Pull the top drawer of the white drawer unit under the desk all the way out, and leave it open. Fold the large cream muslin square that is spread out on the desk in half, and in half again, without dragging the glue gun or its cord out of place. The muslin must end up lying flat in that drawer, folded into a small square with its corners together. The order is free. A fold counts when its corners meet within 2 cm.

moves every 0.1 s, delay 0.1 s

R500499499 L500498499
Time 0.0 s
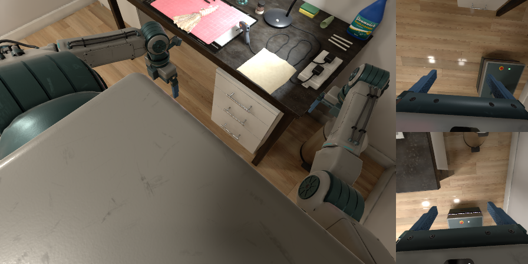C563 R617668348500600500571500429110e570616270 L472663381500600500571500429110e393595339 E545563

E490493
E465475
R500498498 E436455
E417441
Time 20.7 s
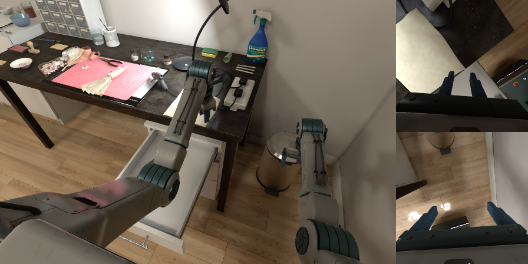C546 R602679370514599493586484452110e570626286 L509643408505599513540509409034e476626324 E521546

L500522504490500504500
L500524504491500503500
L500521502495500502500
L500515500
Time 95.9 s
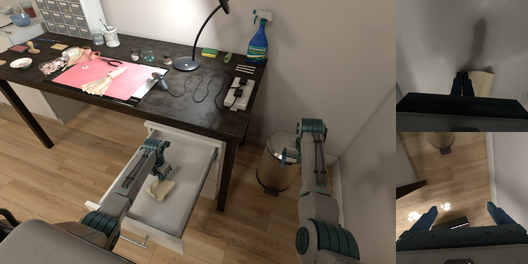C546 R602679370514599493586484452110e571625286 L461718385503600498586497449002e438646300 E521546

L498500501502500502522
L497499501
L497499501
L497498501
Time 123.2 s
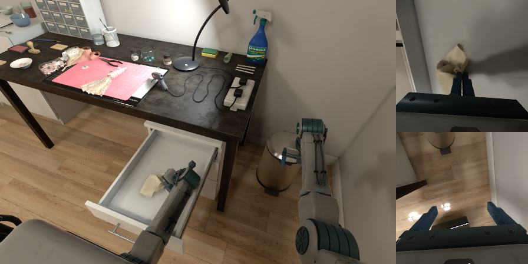C546 R602679370514599493586484452110e570625286 L466716378449578536564562456003e461653276 E521546

hold
L498496501
L497496501500500500516
L498495501
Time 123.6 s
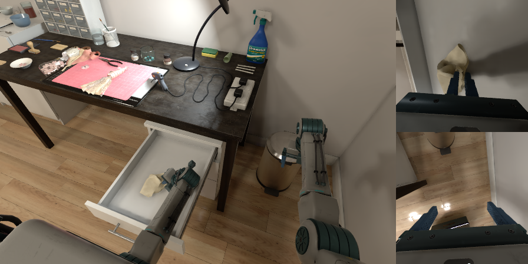C546 R602679370514599493586484452110e570625286 L465716378449578536564562455019e460653276 E521546

L500495499
L505494496
L510493492
L513491490
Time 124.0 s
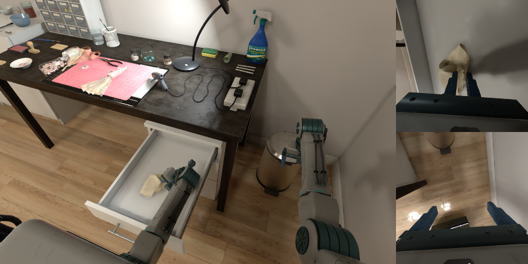C546 R602679370514599493586484452110e570625286 L466715378449578535564562455019e460653276 E521546

L514488490500500499500
L513486491498500498500
L511485492497500495503
L508488494494500491500
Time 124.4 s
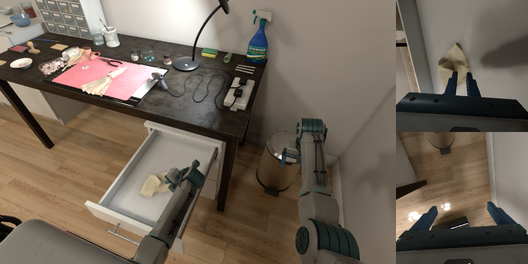C546 R602679370514599493586484452110e570625286 L471711374450580535565560455019e463653273 E521546

L505491496491500487504
L503492498488500484500
L502492499488500482500
L503492499488500481500
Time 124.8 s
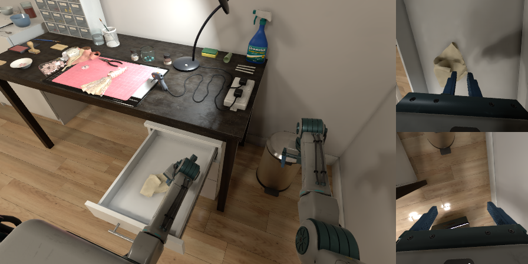C546 R602679370514599493586484452110e570625286 L473708373464590525574544449023e460654274 E521546

L503492498488500482500
L502492498489500485500
L501493498491500488503
hold
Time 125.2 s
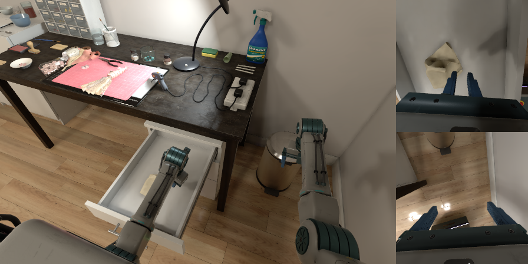C546 R602679370514599493586484452110e571625286 L474705373484598511580520444023e452653281 E521546

L501497499498500496500
hold
hold
hold
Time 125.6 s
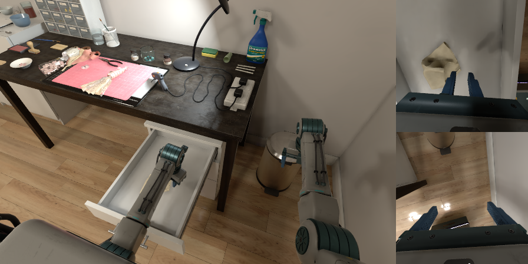C546 R602679370514599493586484452110e570625286 L474705372489599508581514443026e449653283 E521546

L499499500
hold
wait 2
L499499500500495500500
L497499501500490499500
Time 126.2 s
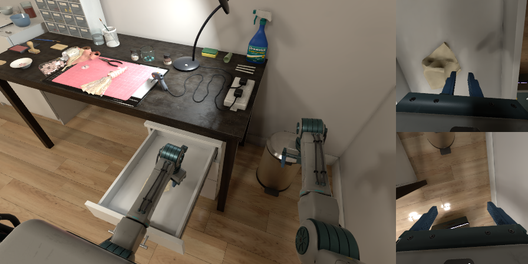C546 R602679370514599493586484452110e570625286 L474705373489599508581514443026e449653283 E521546

L495499502500485498500
L494499502499481497500
L494499502499479496500
L493499503499478496503
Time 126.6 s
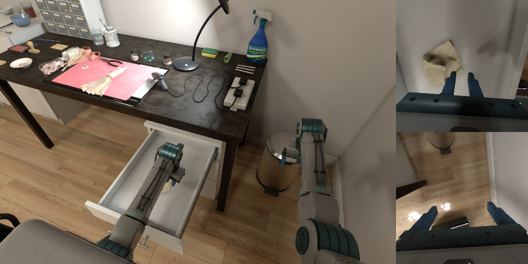C546 R602679370514599493586484452110e570625286 L473705373489599507588513455026e447652285 E521546

L493499503500478496500
L493499503500478496500
L493499503500478497500
L493499503499478497500
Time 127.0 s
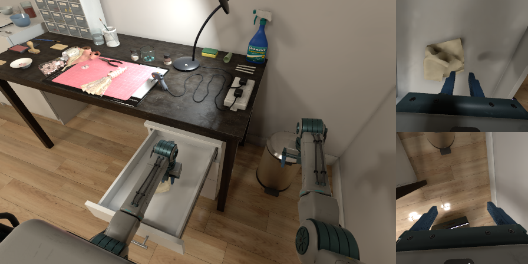C546 R602679370514599493586484452110e570625286 L470705374493600503598507484029e444651287 E521546

L493499503499478496500
L493499503499477496500
L493499503500477497500
L493500503500478498500
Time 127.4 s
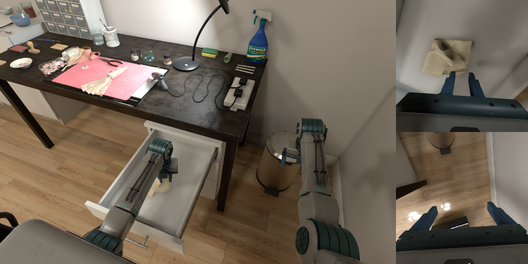C546 R602679370514599493586484452110e570625286 L467705376497600501599503512029e440650290 E521546

L492502504500478498500
L491503504500478499503
L491503504500477500500
L491503504500477500500
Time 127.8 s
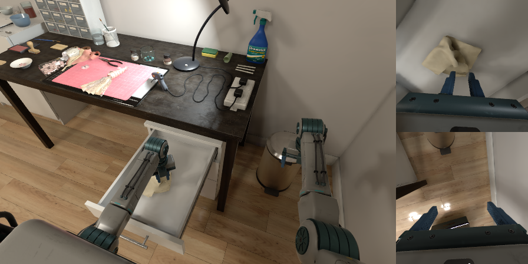C546 R602679370514599493586484452110e570625286 L465706377500600500593500536029e437649291 E521546

L491503504500477500500
L490503504500478500500
L490504504500478500500
L491504504500478500500
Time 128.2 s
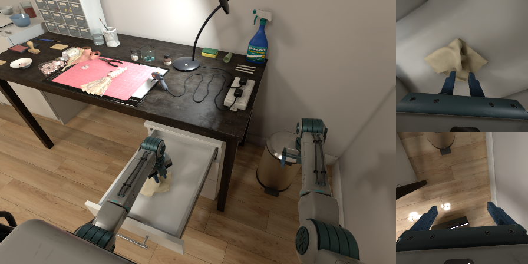C546 R602679370514599493586484452110e571625286 L461708379500600500577501564029e435649293 E521546

L493503503501481500500
L495501502501485500500
L496500501
L498499500500496500500
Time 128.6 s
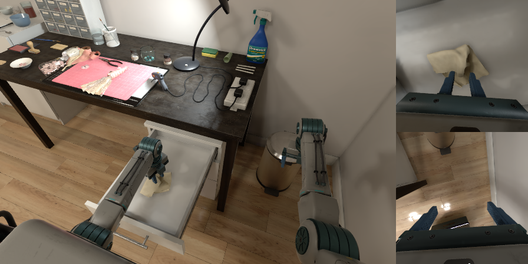C546 R602679370514599493586484452110e571625286 L459710380500600500561500579032e433648294 E521546

hold
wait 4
L501498499
hold
hold
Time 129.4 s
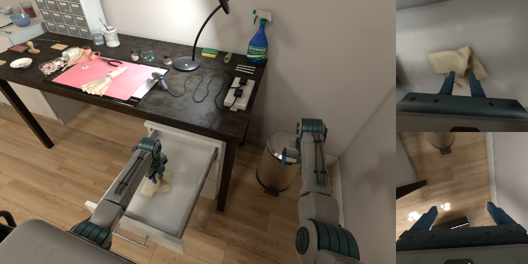C546 R602679370514599493586484452110e571625286 L458710381500600500557500582032e433648294 E521546

hold
L500503498
L499509496
L498514495
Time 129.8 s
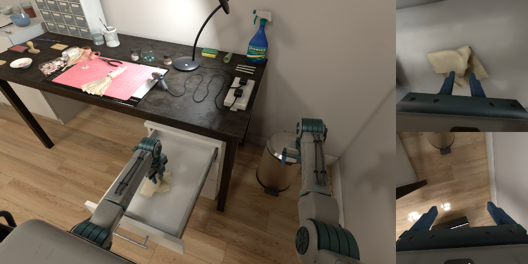C546 R602679370514599493586484452110e571625286 L458711380500600500557500582032e433648294 E521546

L498516495
L499515496
L500512498500500500496
L501508499
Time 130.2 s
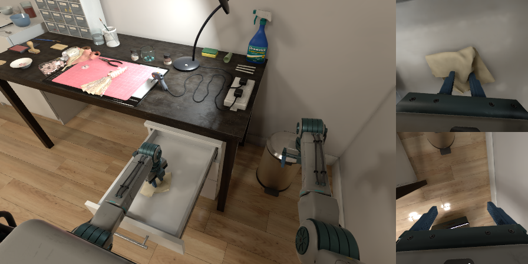C546 R602679370514599493586484452110e571625286 L457717379500600500557500582032e433648293 E521546

L502503501500500500491
L502501502
L502499502501500500493
L502499502
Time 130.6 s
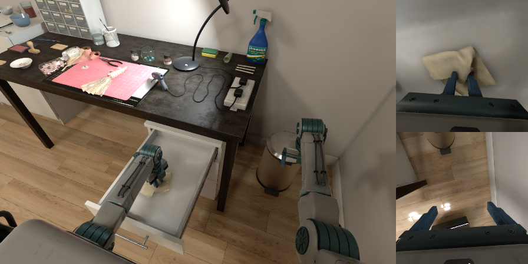C546 R602679370514599493586484452110e571625286 L458719380500600499557501582016e435648293 E521546

L503498502500500500497
L502498502
L502498502
hold
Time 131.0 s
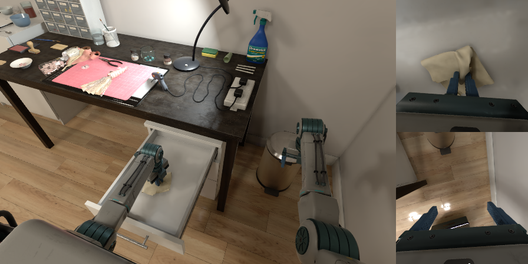C546 R602679370514599493586484452110e571625286 L458718381500600500557500582013e435648294 E521546

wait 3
L501499499500500500497
L501499500500500500492
L501498501
L501498502
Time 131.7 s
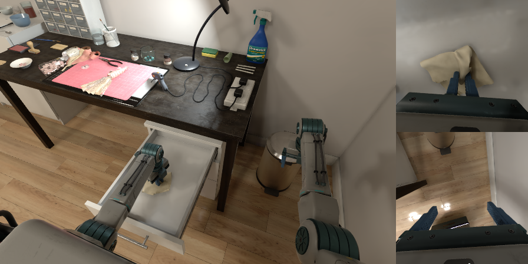C546 R602679370514599493586484452110e571625286 L459719381500600499557501582013e436648295 E521546

L502498502
L502498502
L502498502
hold
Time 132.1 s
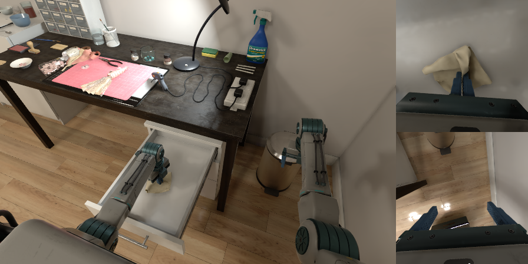C546 R602679370514599493586484452110e571625286 L459719382500600499557501582002e437648296 E521546

L501498501
L501496500
L501493501501499500500
L502489502501497500500
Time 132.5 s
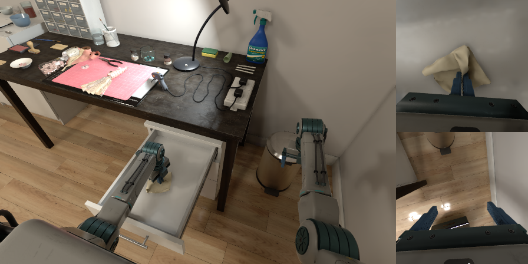C546 R602679370514599493586484452110e571625286 L460718382500600499557501582002e437647296 E521546

L502488504500493501500
L503489507500489501500
L505492509500484500500
L505495509500480500500
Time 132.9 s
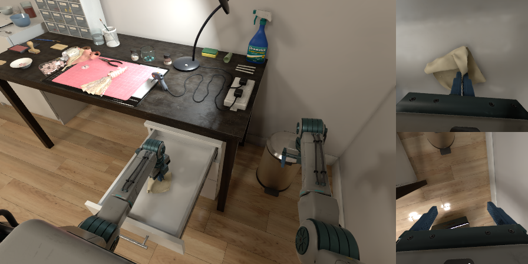C546 R602679370514599493586484452110e571625286 L460715384499600500551500586002e437647297 E521546

L505497510500479500500
L504498510500478500500
L504501510500478500500
L503502510500479500500
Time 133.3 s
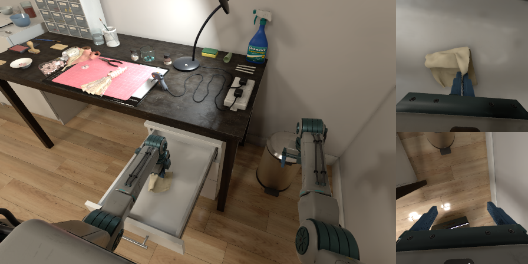C546 R602679370514599493586484452110e570625286 L462714388500600499527501596002e440646301 E521546

L503503508501481500500
L502502506501485500500
L502500504500491500500
L501499502500496500500
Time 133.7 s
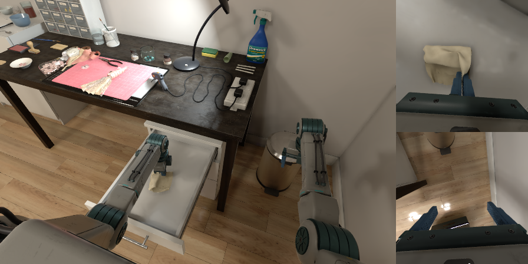C546 R602679370514599493586484452110e570625286 L463715391500600500505500600002e442644304 E521546

hold
hold
hold
L502498498
L504499498
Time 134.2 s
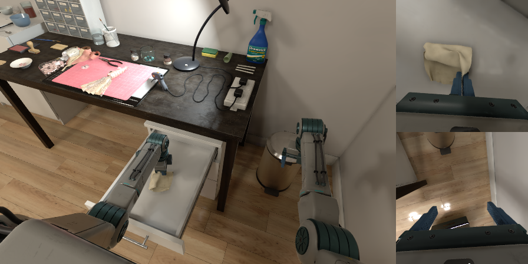C546 R602679370514599493586484452110e570625286 L463716392500600500500500600002e442644305 E521546

L507499498500501500500
L509499498500502500500
L511499498
L510499497500502500500
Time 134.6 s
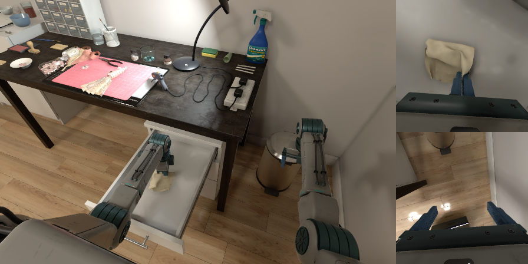C546 R602679370514599493586484452110e570625286 L466716391500600499501501600002e444644305 E521546

L509499498
L507499498
hold
hold
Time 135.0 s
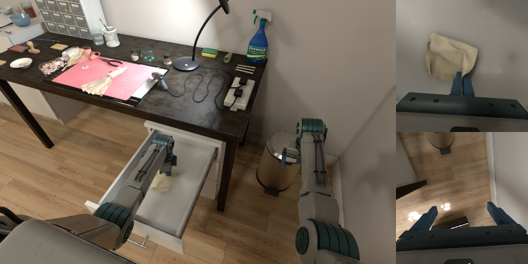C546 R602679370514599493586484452110e570625286 L469716391500600499503501600002e446644305 E521546

hold
L501499498500499500500
L501500497500497500500
L501502495500496500500
L500502495501495500506
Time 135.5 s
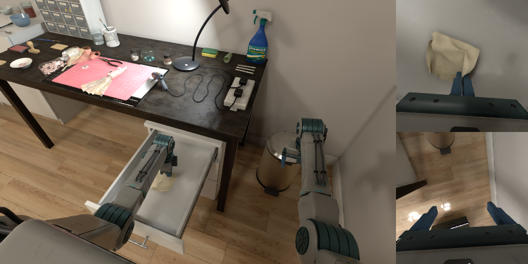C546 R602679370514599493586484452110e570625286 L469717390500600499500501600002e446644304 E521546

L500501496500496500500
L500500497500497500510
hold
L500499499500500500504
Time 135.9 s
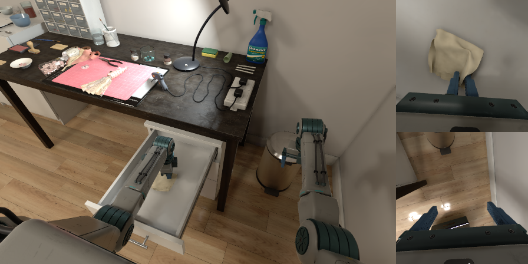C546 R602679370514599493586484452110e570625286 L469718389500600499496501600012e446645303 E521546

hold
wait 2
L500498500500500500497
L500498500500500500493
L500499501
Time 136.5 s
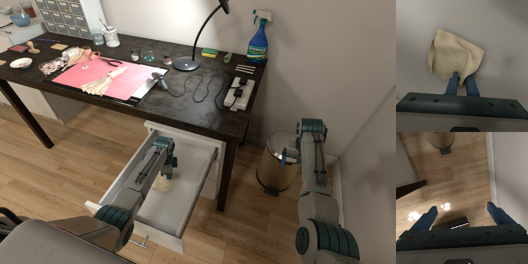C546 R602679370514599493586484452110e570625286 L469718389500600499496501600016e446645303 E521546

L500499501501500500490
L500499501
L500499501
hold
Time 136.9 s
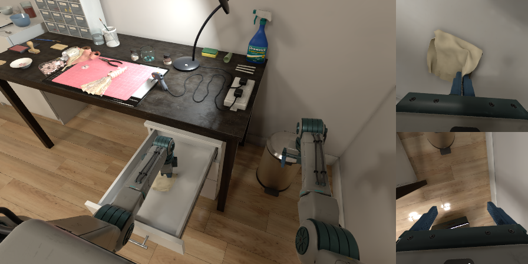C546 R602679370514599493586484452110e570625286 L469718390500600500496500600003e446645304 E521546

hold
hold
L500498499500500501495
L500498500
hold
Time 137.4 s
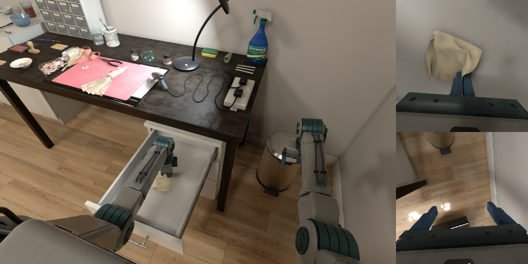C546 R602679370514599493586484452110e570625286 L469718390500600500496500600003e446644304 E521546

hold
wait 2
L502498500
L503498501
L505497502
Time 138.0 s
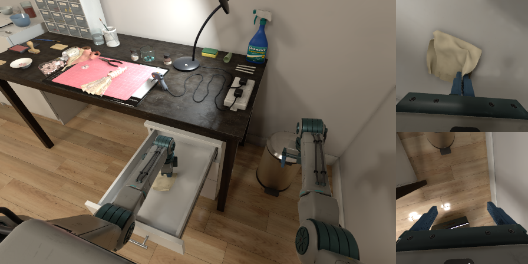C546 R602679370514599493586484452110e570625286 L469718390499600500496500600002e447644304 E521546

L506497503
L506496503
L505496502
L504497501
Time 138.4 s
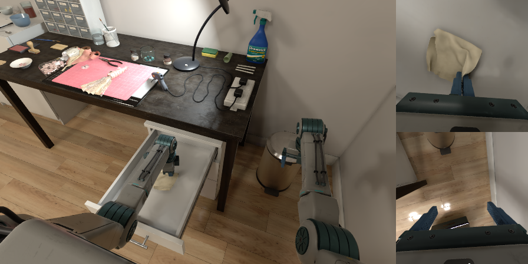C546 R602679370514599493586484452110e570625286 L471717391499600500496500600002e448644306 E521546

hold
hold
hold
L500499498
L500499497
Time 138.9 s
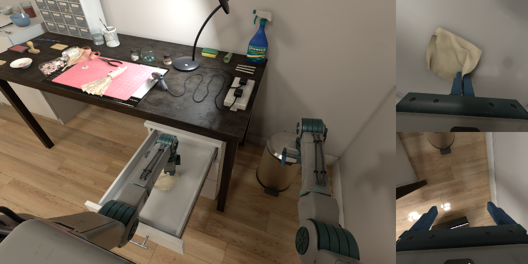C546 R602679370514599493586484452110e570625286 L472717392499600500496500600002e449643306 E521546

L499499495
L499498494
L499499494
L500498494
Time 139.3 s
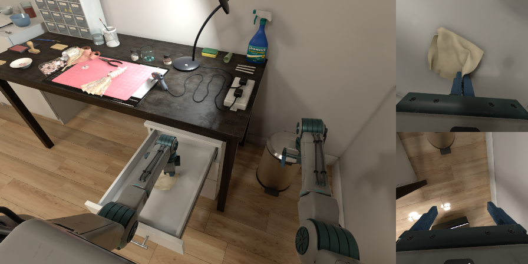C546 R602679370514599493586484452110e570625286 L472717391499600500496500600002e448644305 E521546

L500499495
L500499496
hold
hold
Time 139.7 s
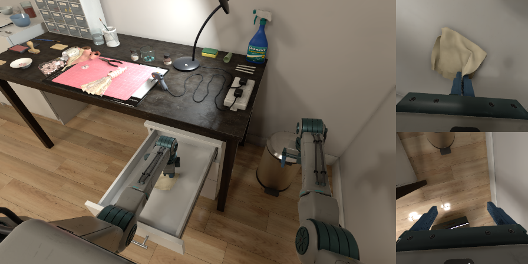C546 R602679370514599493586484452110e570625286 L472717389499600500496500600002e448645303 E521546

hold
L500498500
L501498502
L502498505
L503498506500500500510
L502498506500500500505
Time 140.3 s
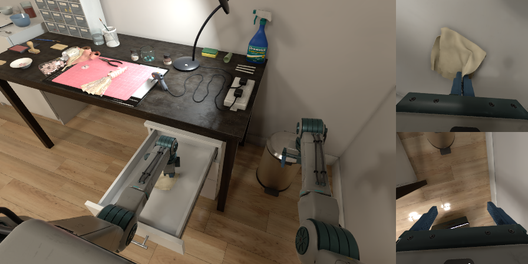C546 R602679370514599493586484452110e570625286 L472717390499600500496500600002e448645304 E521546

L501498504500500500508
L500499503
L500499502500500500512
L500497502
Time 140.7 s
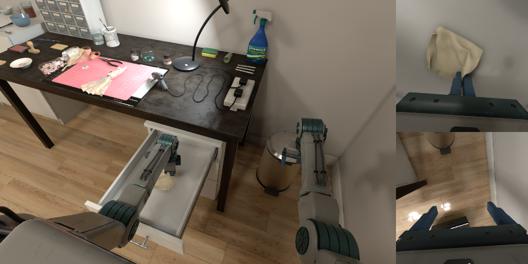C546 R602679370514599493586484452110e570625286 L472717392499600500496500600004e449643306 E521546

L500493502
L500487502
L500483501
L500482499500504500500
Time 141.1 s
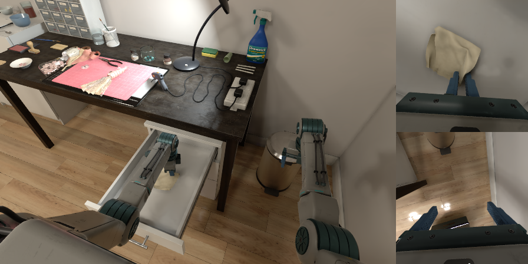C546 R602679370514599493586484452110e570625286 L472716393499600500496500600014e449643307 E521546

L499485497500508500495
L499489495500514500500
L498492494500518500494
L499494495500518500500
